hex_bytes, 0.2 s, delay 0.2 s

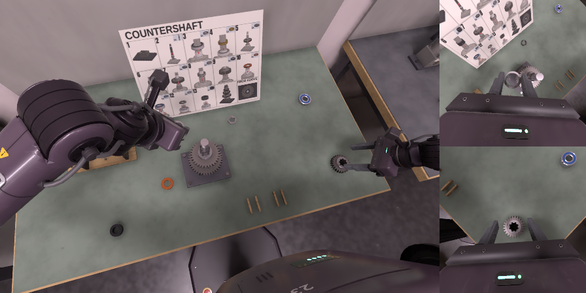R 452 646 213, -44 87 23, 46 0 89, 63. L -80 476 227, 26 86 43, 85 0 -52, 36. Base. Camera 1577, 4 94 35, 100 -5 0

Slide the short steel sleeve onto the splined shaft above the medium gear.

7FA8038018008008006D282294683C8017F980CC2A800800800
